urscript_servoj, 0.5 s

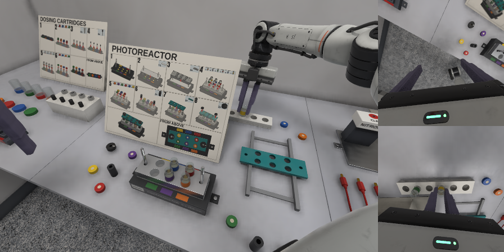R joints 102 46 -119 46 -60 89 51, 539 -447 46, -12 17 -98, -82 -57 1, 21. L joints 109 41 -91 87 -76 101 -141, 495 225 186, 0 0 -100, -15 -99 0, 128. Torso joints 254. Base. Head -25 43. Camera 145 -35 449, 67 -31 -68, -42 -91 0
servoj([1.7818, 0.8044, -2.0822, 0.8048, -1.0551, 1.5564, 0.8920]) # right
rq_move(213) # right
servoj([1.9045, 0.7158, -1.5963, 1.5270, -1.3226, 1.7704, -2.4611]) # left
rq_move(0) # left
set_torso([0.254])
set_base([0.000, 0.000, 0.0000])
set_head([-0.4352, 0.7432])

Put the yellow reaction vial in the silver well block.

servoj([2.0357, 0.9154, -2.1310, 1.0802, -1.0643, 1.6552, 1.0568]) # right
rq_move(254) # right
set_base([0.000, 0.000, 0.0003])
